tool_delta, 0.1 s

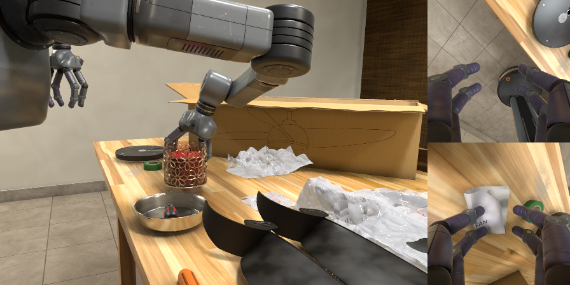R -99 264 1082, -39 91 15, -85 -42 32, 51, tips 22 -34 175, 22 36 176, -22 36 176, -22 -32 175. L -515 86 1232, 0 100 0, 92 0 -38, 69, tips 22 44 176, 22 -44 176, -22 -44 176, -22 44 176. Camera 296, 0 18 98, 100 0 0

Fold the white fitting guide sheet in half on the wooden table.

R500504506504500500519t500484501i500510500m500510500r500480501 L501500501500500500501t500500500i500500500m500500500r500500500
